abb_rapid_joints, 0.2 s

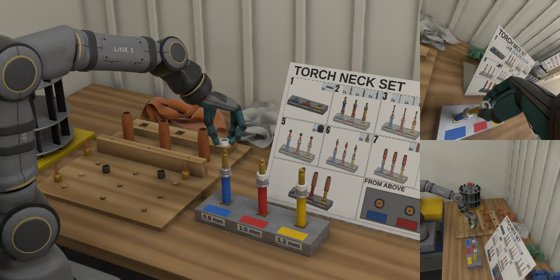R joints 29 -3 12 111 -25 41 43, 456 -159 177, -1 0 -100, 70 -71 0, 16, tips 13 24 105, 18 52 106, 3 52 105. Torso joints 470. Base. Camera -610 -789 792, 76 47 -45, 51 -86 -5
MoveAbsJ [29.4,-2.5,12.5,111.3,-25.2,40.9,43.1], vmax, fine, tool0;
g_MoveTo 15.7;
Set_thumb [12.5,24.2,105.1];
Set_index [18.0,52.4,106.4];
Set_middle [3.1,52.4,105.1];
Set_torso [469.6];
Set_base [0.0,0.0,0.0];

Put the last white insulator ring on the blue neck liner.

MoveAbsJ [29.3,-2.2,12.6,111.9,-25.9,40.1,44.0], vmax, fine, tool0;
g_MoveTo 0.9;
Set_thumb [13.5,31.7,103.6];
Set_index [17.2,46.5,104.9];
Set_middle [3.3,49.8,104.5];
Set_base [0.2,0.2,0.0];
